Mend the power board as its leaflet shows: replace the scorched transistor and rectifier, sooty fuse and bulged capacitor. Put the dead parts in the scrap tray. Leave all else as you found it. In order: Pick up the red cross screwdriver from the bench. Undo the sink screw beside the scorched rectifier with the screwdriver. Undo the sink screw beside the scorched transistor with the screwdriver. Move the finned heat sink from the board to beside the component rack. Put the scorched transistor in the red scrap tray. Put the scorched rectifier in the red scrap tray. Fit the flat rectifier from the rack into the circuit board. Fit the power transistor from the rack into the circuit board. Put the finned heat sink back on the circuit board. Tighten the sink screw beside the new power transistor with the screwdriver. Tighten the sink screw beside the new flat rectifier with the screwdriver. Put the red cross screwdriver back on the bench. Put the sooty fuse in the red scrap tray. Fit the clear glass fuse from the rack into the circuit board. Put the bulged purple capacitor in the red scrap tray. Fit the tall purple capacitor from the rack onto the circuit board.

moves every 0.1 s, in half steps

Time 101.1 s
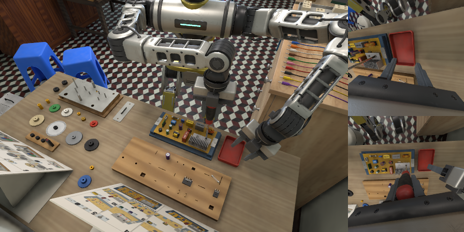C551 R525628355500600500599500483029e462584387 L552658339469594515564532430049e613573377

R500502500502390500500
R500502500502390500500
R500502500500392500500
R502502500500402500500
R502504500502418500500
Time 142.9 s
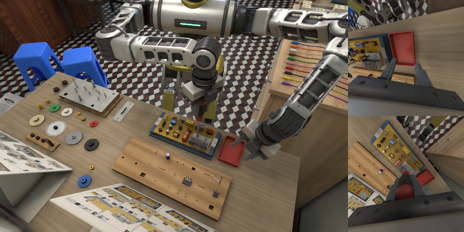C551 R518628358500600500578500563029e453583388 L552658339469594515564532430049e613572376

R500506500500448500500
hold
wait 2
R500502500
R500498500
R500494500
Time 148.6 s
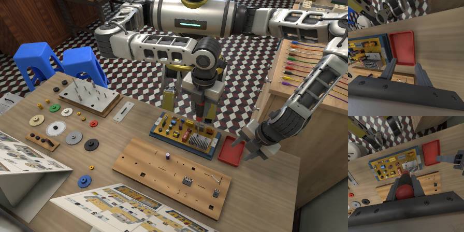C551 R518628358500600500592500460029e453581388 L552658339469594515564532430049e613572376

R500508498500388500500
R500508498500388500500
R500508498500388498500
R500508498500390500500
R502508498500400500500
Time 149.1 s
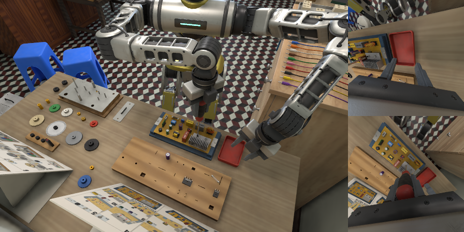C551 R518628358499600500583500556029e453583388 L552658339469594515564532430049e613572376

R502508498500416500500
R500508498500450498500
R500508500500480498500
hold
hold
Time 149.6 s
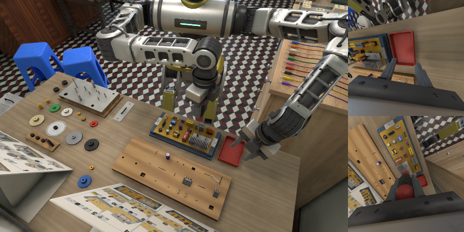C551 R518628358500600500562500579029e453584388 L552658339469594515564532430049e613572376

R500504498
R500500498
R500496500
R500494500498506500500
R500494500498534500500
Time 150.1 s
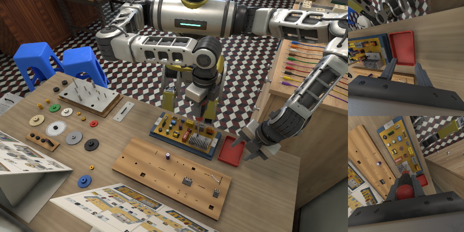C551 R518627358500600500565500576029e453583388 L552658338469594515564532430049e613572377

R500496500500566500500
R500498500500590500500
R500500500500604500500
R500500500500608500500
R500500500500608500500
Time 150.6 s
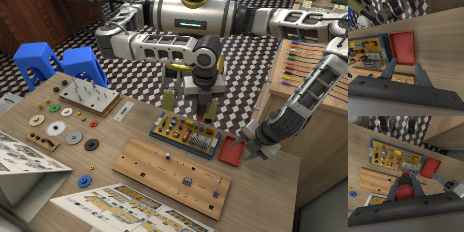C551 R518627358500600500600500496029e453582388 L552658338469594515564532430049e613572377

R500500502500610500500
R500500502500610500500
R498500502500610500500
R500500500500610500500
R502500500500608500500e498484502
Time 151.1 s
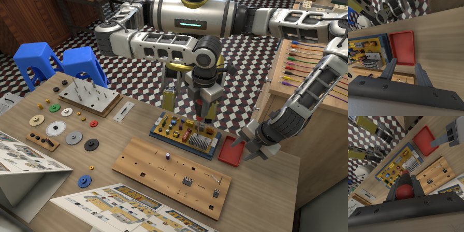C551 R518627358500600500557501418029e453580388 L552658338469594515564532430049e613572377

R502500500500608500500
R500498502498610500500
R500500500498610500500
R500498500500610500500
R502500500500610500500
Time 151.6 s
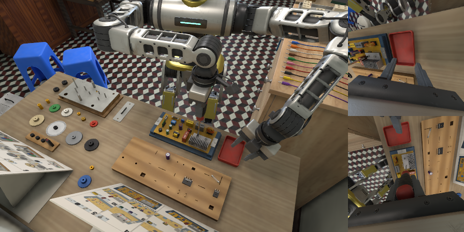C551 R518627358500600500460500408029e453576389 L552658338469594515564532430049e612572376

R502500500500610500500
R500498498500608500500
R500498498500608500500
R500500500500610500500
R500500500500610500500
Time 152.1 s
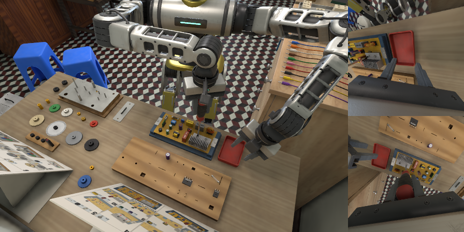C551 R518627358500600500400500497029e453574389 L552658338469594515564532430049e612572376

R500500500500608500500e503480508
R498500500500598500500
R500498500500582500500
R498502500500548500500
R500508500500518500500
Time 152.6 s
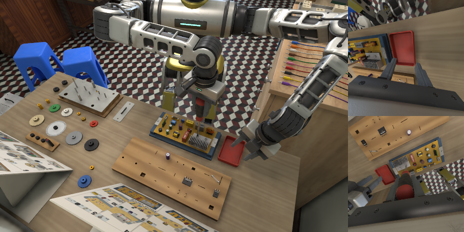C551 R518628358500600500421500561029e454570391 L552658339469594515564532430049e613572377

R500508500
R500506498
R500506498
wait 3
R500506498498464500500
R500506500498428500500
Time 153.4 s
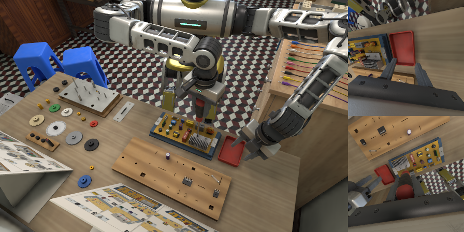C551 R518628358500600500416500554029e454571391 L552658339469594515564532430049e613572376

R500506500498406500500
R500506500500396500500
R500506498500390500500
R500506498500388498500
R500506500500388498500
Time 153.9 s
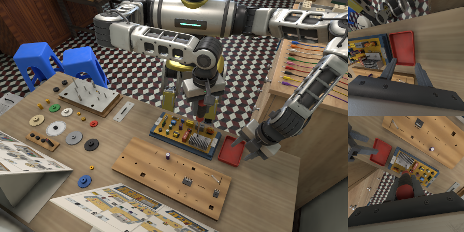C551 R518628358500600500407500464029e454574390 L552658339469594515564532430049e613572376

R500508500498388498500
R500508500498388498500
R500508500500390500500
R500508498500390500500
R500508498500388500500
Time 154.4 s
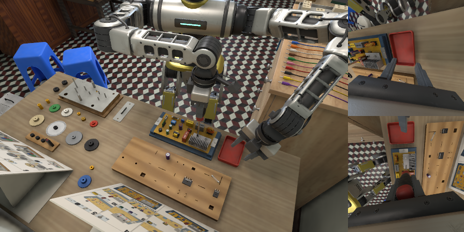C551 R518628358499600500482500402029e453578389 L552658339469594515564532430049e613572376

R500508498500388498500
R500508500500388498500
R500508500500388500500
R500508498500388500500
R500508498500388500500
